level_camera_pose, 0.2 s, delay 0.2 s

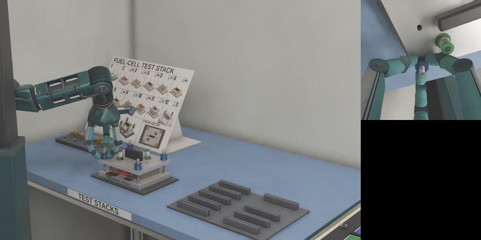R -222 569 1635, -1 100 -2, -1 -2 -100, 18, tips 0 -15 152, 15 9 152, -17 10 152. Base. Camera 641, 0 27 96, 100 0 0
R444642659499600498499498400018t500500500i500500500m500500500 B500500500

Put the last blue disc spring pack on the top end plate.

R444642659498600498499498400033t500488501i507504501m497502501
